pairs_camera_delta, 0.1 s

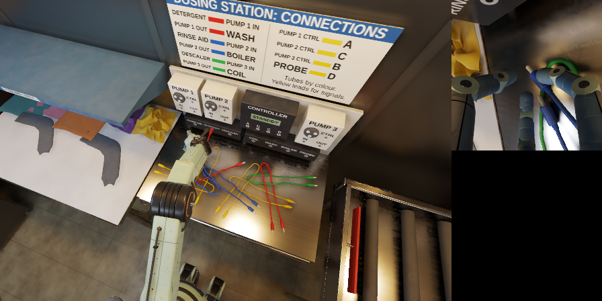R -188 -51 1136, -33 -15 93, 25 93 25, 27, tips 0 -22 147, 19 11 147, -19 11 147. Base. Camera 1909, -2 -48 -88

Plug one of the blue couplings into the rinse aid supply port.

position x=+1 y=+4 z=+8 rotation rx=-3.6 ry=-3.4 rz=+2.0 grip=-1 thumb thumb_x=+0 thumb_y=+1 thumb_z=+0 index index_x=+0 index_y=+0 index_z=+0 middle middle_x=+0 middle_y=+0 middle_z=+0 | base forward=+0 left=+0 turn_left=+0.0
